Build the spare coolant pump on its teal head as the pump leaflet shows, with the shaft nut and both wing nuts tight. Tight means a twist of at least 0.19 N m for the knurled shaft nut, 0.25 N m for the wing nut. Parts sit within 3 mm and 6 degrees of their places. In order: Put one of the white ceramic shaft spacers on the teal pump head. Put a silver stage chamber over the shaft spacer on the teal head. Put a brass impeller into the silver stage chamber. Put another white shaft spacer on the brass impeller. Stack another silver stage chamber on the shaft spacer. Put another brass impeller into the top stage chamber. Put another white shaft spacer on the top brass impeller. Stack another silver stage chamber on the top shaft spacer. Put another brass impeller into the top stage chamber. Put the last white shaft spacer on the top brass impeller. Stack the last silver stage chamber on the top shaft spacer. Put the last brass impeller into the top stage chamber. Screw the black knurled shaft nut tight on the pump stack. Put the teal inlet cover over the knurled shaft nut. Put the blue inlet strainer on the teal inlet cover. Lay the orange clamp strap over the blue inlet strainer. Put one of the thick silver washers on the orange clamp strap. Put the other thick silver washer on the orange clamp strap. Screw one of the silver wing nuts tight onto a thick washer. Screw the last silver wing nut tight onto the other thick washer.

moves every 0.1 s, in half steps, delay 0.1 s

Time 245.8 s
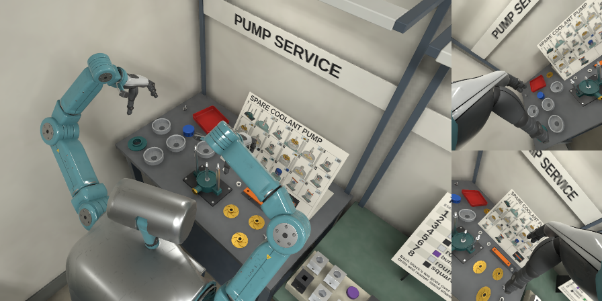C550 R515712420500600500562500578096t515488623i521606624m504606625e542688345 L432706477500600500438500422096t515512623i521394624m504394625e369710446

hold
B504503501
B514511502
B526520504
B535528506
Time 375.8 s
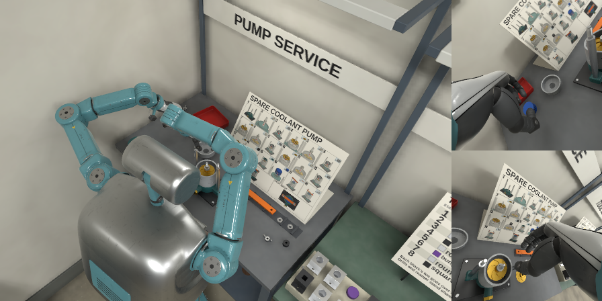C550 R488748463502600503598497517031t515523624i524570626m507570625e514698408 L452768512500600500411500454018t517476607i517430608m506456574e362732482

L521510478
L540518461500492500500e524486511
L556524448500484500500e539480520
L566530438500478500500e554476526
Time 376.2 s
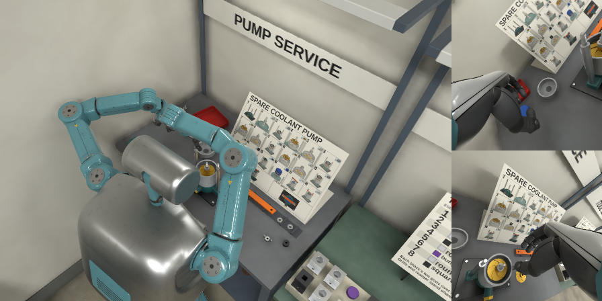C550 R488748463502600502598497517031t515523624i524570626m507570625e514698408 L458770506500600500413500451018t517476607i517430608m506456574e364731483

L569536433500476500500e570478531
L566538435499476498500e578482531
L558540444499480498500e577484526
L540534461499488498500e561496516
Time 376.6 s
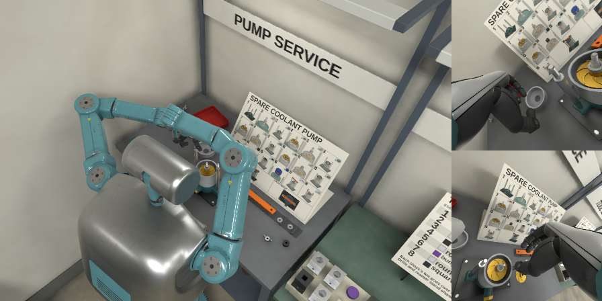C550 R488748463502600502598497517031t515523624i524570626m507570625e514698408 L472778493500600500422500437018t517476607i517430608m506456574e378726489

L523528477e533500510
L508516491e515504503
L502506499500500500500
L500500500
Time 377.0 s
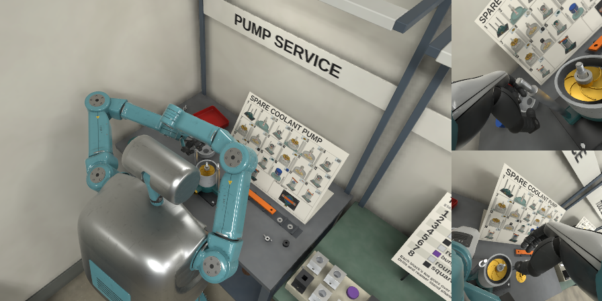C550 R488748463502600502598497517031t515523624i524570626m507570625e514698408 L476783488500600500425500434018t517476607i517430608m506456574e387725491

hold
hold
L500500500 B498501505
B492502519
B486504536
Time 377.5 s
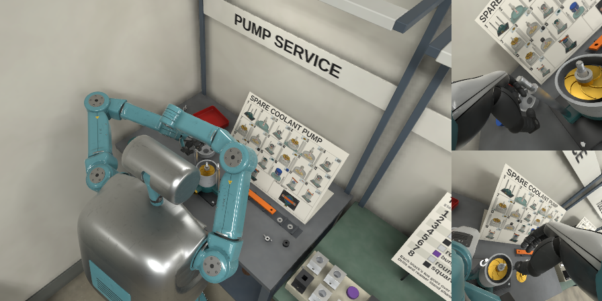C550 R486748463502600502598498519031t515523624i524570626m507570625e514698408 L474783489500600500425500433018t517476607i517430608m506456574e386726491

R496498498500498500500 B482505545
B483505541
B489503526
hold
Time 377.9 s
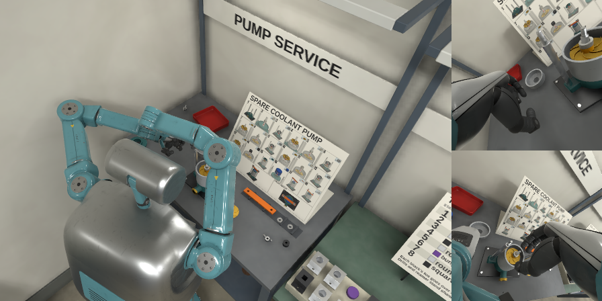C550 R467748464502600503595497531031t515523624i524570626m507570625e503698412 L452783487500600500434500425018t517476607i517430608m506456574e365726480

hold
hold
hold
hold
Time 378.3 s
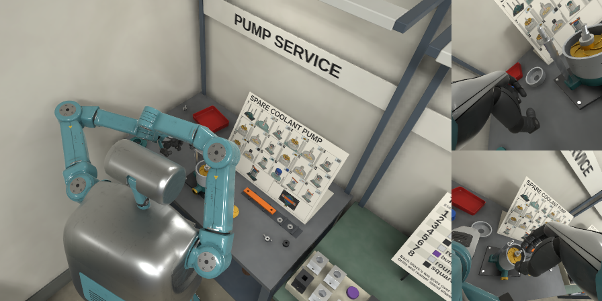C550 R468748464502600503595498532031t515523624i524570626m507570625e502698412 L452783487500600500434500424018t517476607i517430608m506456574e363726478

hold
hold
Li500499501m500500501
Lt501504507i499493509m500499509
Lt501516516i501480517m499493530
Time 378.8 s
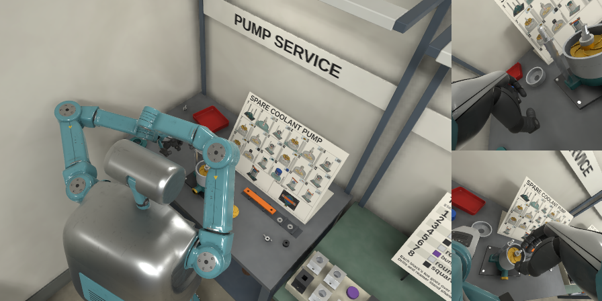C550 R467748464502600503595498532031t515523624i524570626m507570625e502698412 L452783487500600500435500424018t517476607i517430608m506456574e363726478

Lt500527516i502474514m499466546
Lt499528508i507475505m501445538
Lt498519501i505487500m501452519
Lt498509499i504494499m501471503
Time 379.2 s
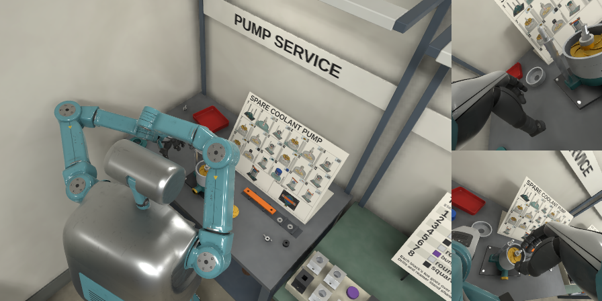C550 R467748464502600503595498532031t515523624i524570626m507570625e502698412 L452783487500600500434500424074t517502624i520401625m505426622e363726478

Lt499505499m500486500
hold
Lt500501500
hold
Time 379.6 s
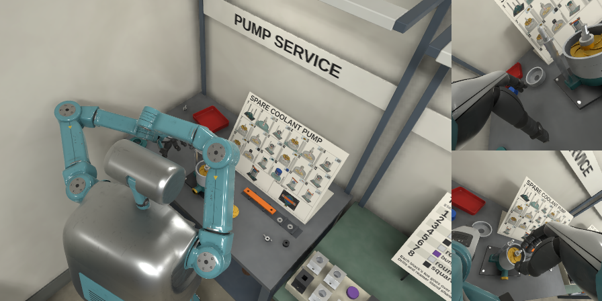C550 R467748464502600503595498532031t515523624i524570626m507570625e502698412 L452783487500600500434500424096t516512623i523395625m506395625e363726478

R502498499t500498500i500502500m500503500
R507490496t500494500i500506500m500507500
R515482489 L501500502
R534486475500504500500 L508502507
R554494462500508500500 L521506513500502500500
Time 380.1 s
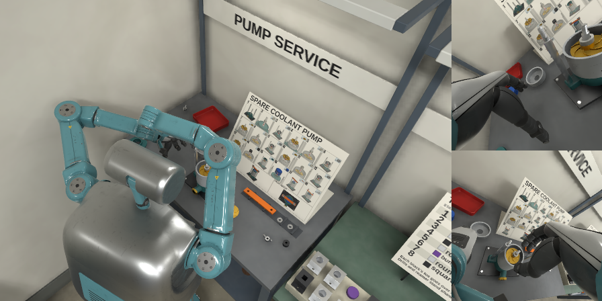C550 R469746463502600503595498532041t515519624i524575626m507575625e503696411 L452783488500600500435500424096t515512623i523396625m506394625e363726478

R573508450498512501500 L539514528500508500500
R582518443498514501500e571474454 L553518539500516500500
R586526441498514501500e560458437 L565524548500520500500
R585526439498514501500e561470439 L572526553502522499500
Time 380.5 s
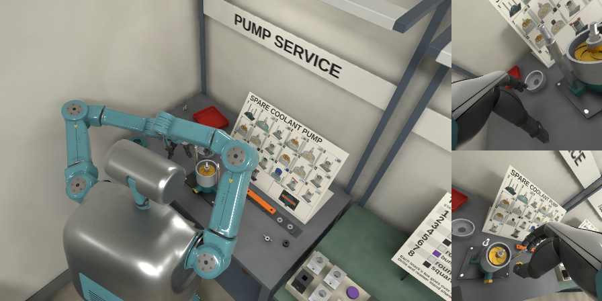C550 R483747453501600503597498524044t515518624i524576626m507577625e517693405 L460785493500600499430499428096t515512623i523396625m506394625e370727480

R585530439498514501500e570494450 L576530555502524499500
R587534442497514499500e572506453 L573534554500526500500
R587536442497514499500 L566534550502524499500
R583536440497514499500 L556532541501518497500
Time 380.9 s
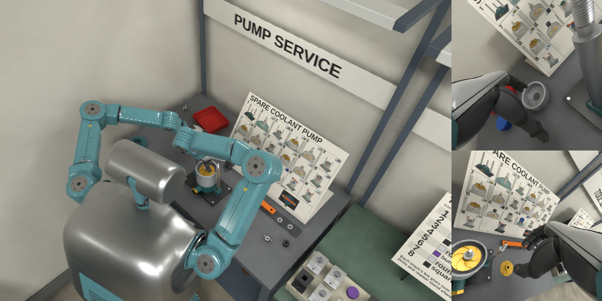C550 R501754440501600502599499515044t515518624i524576626m507577625e531690393 L475792504499600499419499442096t515512623i523396625m506394625e384730484

R583538440500514500500 L539528528501510497500
R584538442500514500500e565524441 L522524517502504499500
R584538442497514499500e563528438 L508514507
R582540443497514499500e558532436
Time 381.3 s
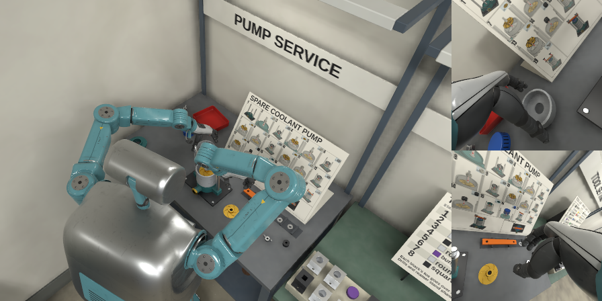C550 R519762427501600502600499504044t515518624i524576626m507577625e547694381 L484798510500600500414499449096t515512623i523396625m506394625e393735485

R582544443498514501500
R581544444500514500500
R580546442499514498500
R579548445499514498500
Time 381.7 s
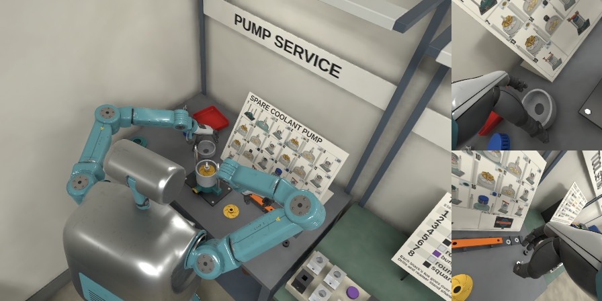C550 R536771415500600501600500494044t515518624i524576626m507577625e559703366 L484798511500600500414500449096t515512623i523396625m506394625e393735485

R577552446500514500500
R575556447500514500500
R570562450499514498500
R563564457499512498500
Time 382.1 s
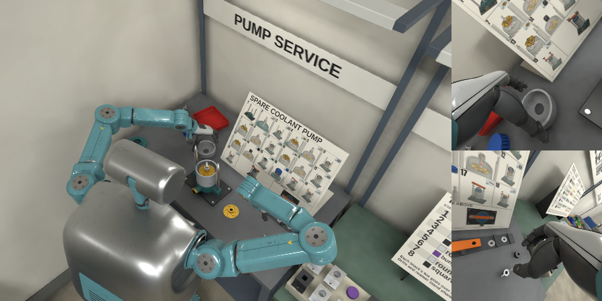C550 R553782403500600501599501484044t515518624i524576626m507577625e567718349 L484798511500600500414500449096t515512623i523396625m506394625e393735485

R550564466499512498500
R537560476500510500500e507554468
R521550485500506500500e504546484
R511538491e502532492 Le500498500
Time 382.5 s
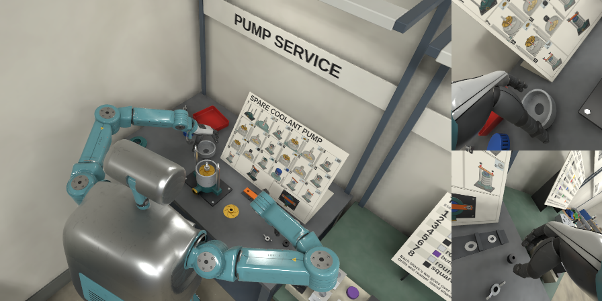C550 R564795396500600500597500476044t515518624i524576626m507577625e569731338 L484798511500600500414500449096t515512623i523396625m506394625e393735485

R503520498e500516500
Re500504500
hold
hold
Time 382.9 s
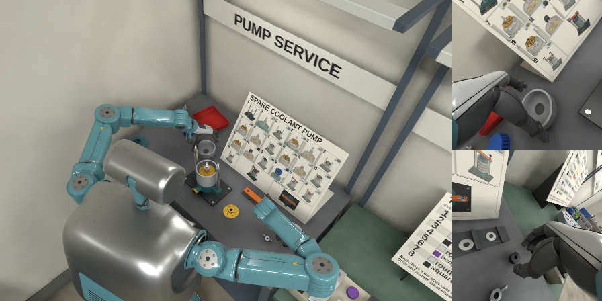C550 R565800395500600500597500475044t515518624i524576626m507577625e570735337 L484798511500600500414500449096t515512623i523396625m506394625e393735484

hold
hold
L501510502t500496501i500503501m500503500
L502522503t500494502i500505501m500505500
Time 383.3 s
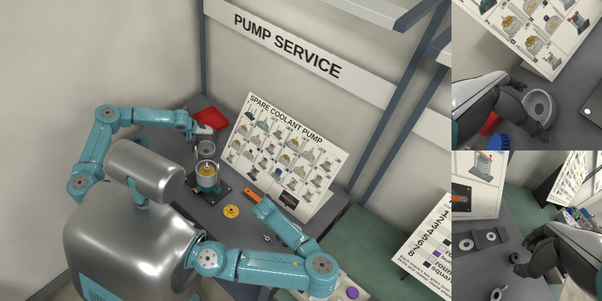C550 R565800395500600500597500475044t515518624i524576626m507577625e570735337 L484798511500600500414500449096t515512623i523396625m506394625e393735484

L501528502i500504500
L501526502t500495501i501502500m500505500
L500518500i501495499m500505500
Lt499502499i500493498m500505500
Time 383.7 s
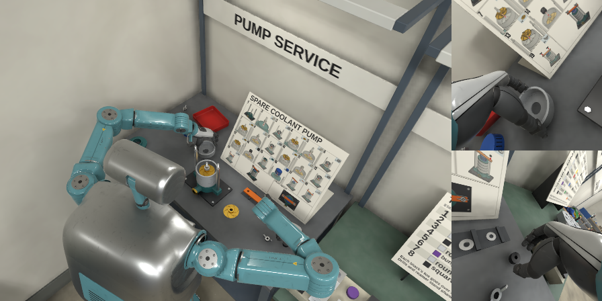C550 R565800395500600500597500475044t515518624i524576626m507577625e570735337 L485804511500600500414500449089t516506625i524403627m506400625e394738485

Lm500505500
Li500496499m500505500
Lt500495501i500499500m500501500
Lt500488502i500503501m500503500
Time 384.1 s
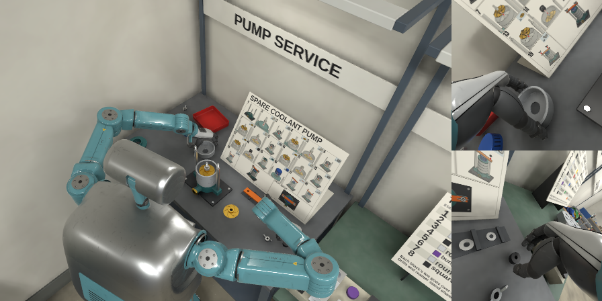C550 R565800395500600500597500475044t515518624i524576626m507577625e570735337 L485804511500600500414500449092t515508624i524397625m506405625e394738485

Lt501482503i500507502m500506500
Lt500485502i500506502m500508500
L500498500i500505501m500511500
L500492500
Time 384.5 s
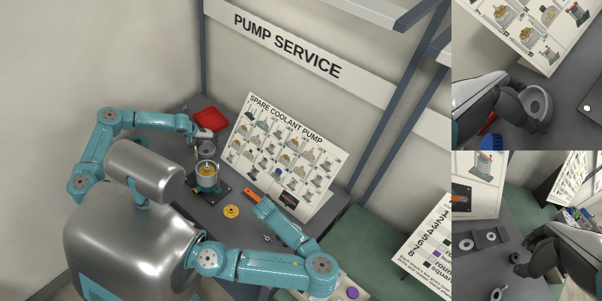C550 R565800395500600500597500475044t515518624i524576626m507577625e570735337 L484804511500600500414500449085t515502625i524401626m506404625e394738485

L500480500
L500466500t500485501i500502500
L502440499e494464497
L499416498
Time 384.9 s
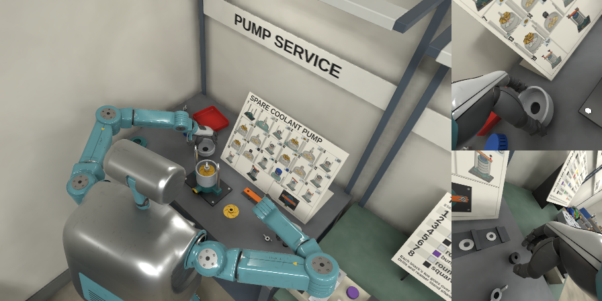C550 R565800395500600500597500475044t515518624i524576626m507577625e570735337 L484799511500600500414500449084t515504625i524403627m506405626e394737485

L497398495
L496392489500498500500
L494392485
L491396480498498501500e490446487
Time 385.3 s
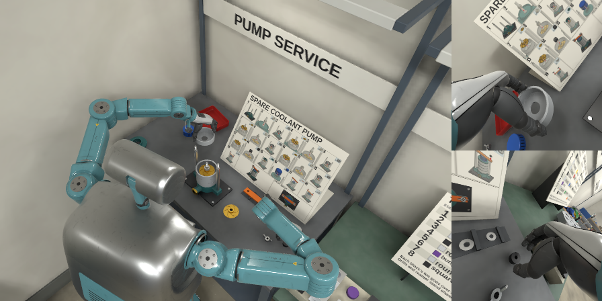C550 R565800395500600500597500475044t515518624i524576626m507577625e570735337 L484778509500600500414500448084t515504625i524403627m506405626e392727483

L490404476498498501500
L487412470500498500500
L484422465500498500500
L481430460
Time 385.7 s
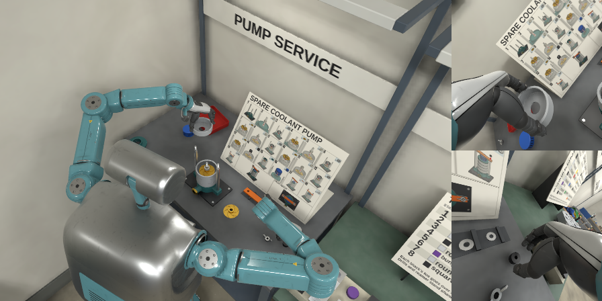C550 R565800395500600500597500475044t515518624i524576626m507577625e570735337 L481758504500600500415500447084t515503625i524403627m506405626e389717481

L479440452500498500500
L475448445e475468485
L472462440e472470484
L471472434498498501500e470476485
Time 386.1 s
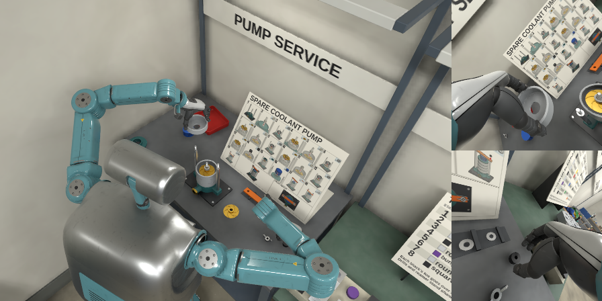C550 R565800395500600500597500475044t515518624i524576626m507577625e570735337 L476746493500600501416501446084t515503625i524403627m506405626e384710478

L467482424e468478484
L464488414e467478482
L466490406500498500500e473476481
L476490407e487474482
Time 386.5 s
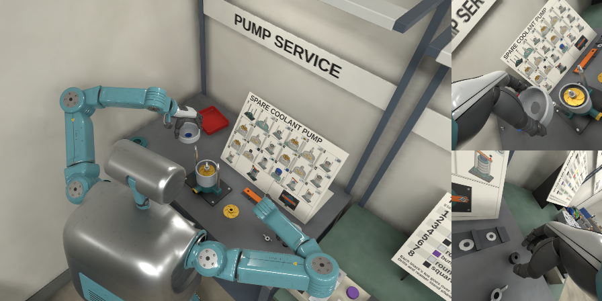C550 R565800395500600500597500475044t515518624i524576626m507577625e570735337 L469743476500600500416500445084t515503625i524403627m506405626e377705474

L496488421498498501500
L516488440
L540490465
L560492488t499485502m501508500
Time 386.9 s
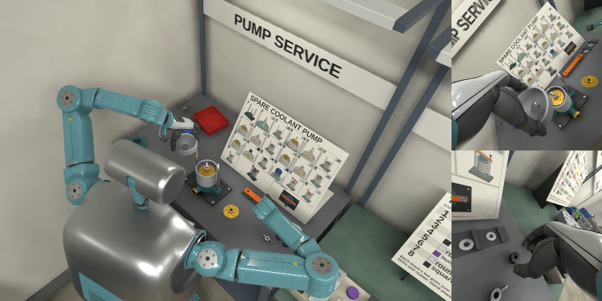C550 R565800395500600500597500475044t515518624i524576626m507577625e570735337 L469740461500600500417500444084t515504625i524403627m506405626e378700471

L567506503500498500500
L561522509
L549542508e544506504
R500500500 L536560507499498498500e535514508
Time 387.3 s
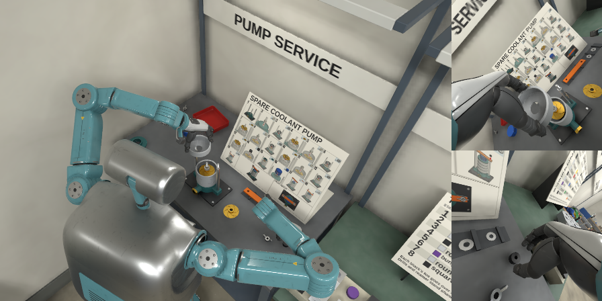C550 R565800395500600500597500475044t515518624i524576626m507577625e570735337 L482743462500600500418500443084t514504625i524403627m506405626e391698471

L525576504e528522512
L515582503500498500500
L507566500
L502542499
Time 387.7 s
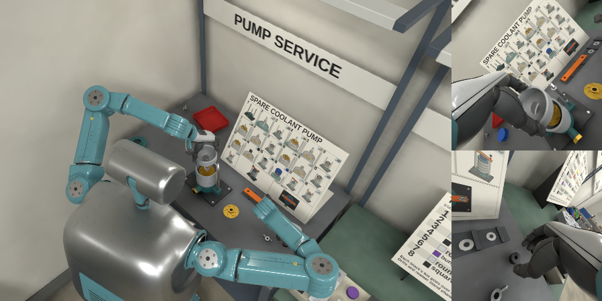C550 R565800395500600500597500475044t515518624i524576626m507577625e570735337 L487759463499600500418499442084t514504625i524403627m506405626e398702473

L500520500
Lt501485501i499501500
L500500500
hold
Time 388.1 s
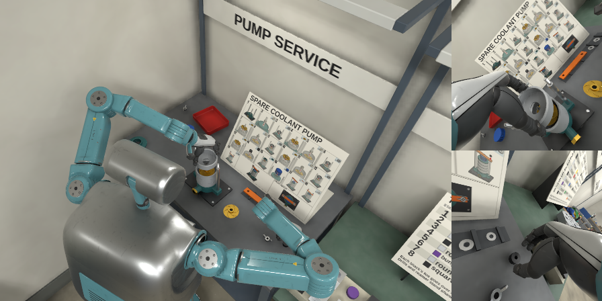C550 R565800395500600500597500475044t515518624i524576626m507577625e570735337 L487763463500600500418500442084t514503625i524403627m506405626e399705475

hold
L501504502498500497500
L502510503499500494500
L500526504
L501540502499500498500t502485502
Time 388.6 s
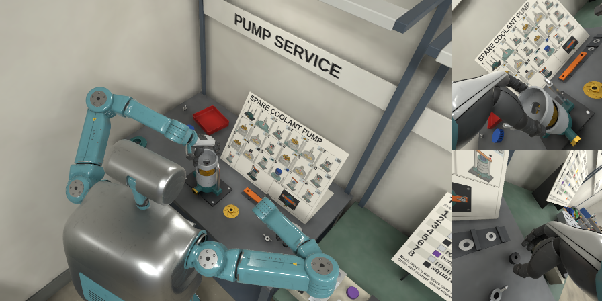C550 R565800395500600500597500475044t515518624i524576626m507577625e570735337 L488764463502600499418501442084t515503624i524403627m506405626e398706475

L500544500
L500538500
L500528500e508508502
L500518500
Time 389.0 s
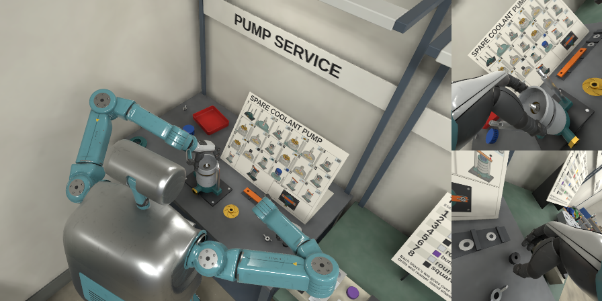C550 R565800395500600500597500475044t515518624i524576626m507577625e570735337 L488772463502600499418501442084t516503625i524403627m506405626e399710477

hold
hold
L500500500
Lt499485501
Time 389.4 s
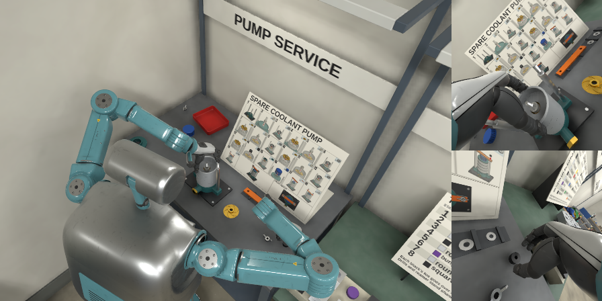C550 R565800395500600500597500475044t515518624i524576626m507577625e570735337 L488775463503600499418501442084t516504625i524403627m506405626e400711477

hold
Lt500493501m500504500
L500500500500498500500t501500500i500499500m500501500
Lt501501500m500499500
L500500500500500500500t500501500i500498499m500498500
